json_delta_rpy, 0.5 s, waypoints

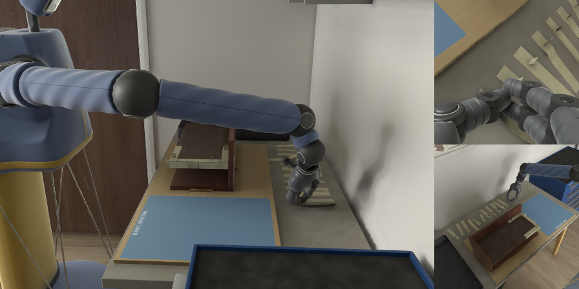R 999 -272 39, 0 58 -82, 72 57 40, 0, tips 0 -6 176, 15 5 178, -15 5 178. Base. Camera 815 -1462 649, -6 94 -34, 100 7 0

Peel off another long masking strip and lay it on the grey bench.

{"arm": {"position": {"x": -0.1, "y": 0.0, "z": -0.2}, "thumb": {"thumb_x": 0.0, "thumb_y": -2.5, "thumb_z": 0.0}, "index": {"index_x": 0.0, "index_y": 2.7, "index_z": 0.0}, "middle": {"middle_x": 0.0, "middle_y": 2.7, "middle_z": -0.1}}, "base": {"forward": -0.3, "left": -0.2, "turn_left": 0.0}}
